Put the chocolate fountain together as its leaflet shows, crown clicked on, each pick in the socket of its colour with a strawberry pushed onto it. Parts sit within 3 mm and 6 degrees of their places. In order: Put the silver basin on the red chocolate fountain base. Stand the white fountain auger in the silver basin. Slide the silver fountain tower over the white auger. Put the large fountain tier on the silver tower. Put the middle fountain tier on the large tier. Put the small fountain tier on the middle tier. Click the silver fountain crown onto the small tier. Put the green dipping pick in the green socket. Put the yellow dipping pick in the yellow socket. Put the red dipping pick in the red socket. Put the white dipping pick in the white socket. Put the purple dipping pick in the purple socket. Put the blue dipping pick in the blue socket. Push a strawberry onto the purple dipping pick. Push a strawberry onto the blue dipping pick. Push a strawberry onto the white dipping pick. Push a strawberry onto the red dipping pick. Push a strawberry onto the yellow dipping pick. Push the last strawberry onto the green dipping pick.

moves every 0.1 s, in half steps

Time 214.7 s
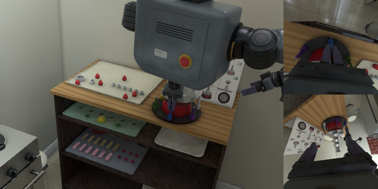C528 R628651550442564550435500424094e676555456 L546697571500600501405500533011e506595623

L500522498
L500518498
L500512498
L500510498
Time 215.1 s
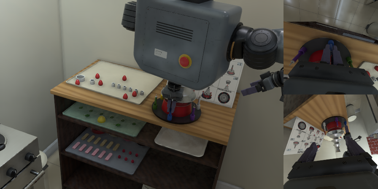C528 R628651550442564550435500424094e676555456 L546700571500600500405500533011e506597623

L500510498
hold
hold
L500506498500500500521
L500504498
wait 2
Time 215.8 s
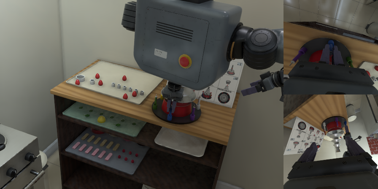C528 R628651550442564550435500424094e676555456 L546700570500600500406500533022e506597622

hold
hold
hold
hold
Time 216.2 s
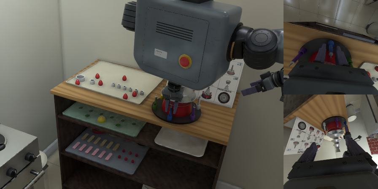C528 R628651550442564550435500424094e676555456 L546701570500600500405500533032e506597622

L502486500500500500520
L502472500
L498460501500498500500
L487452501498494500500
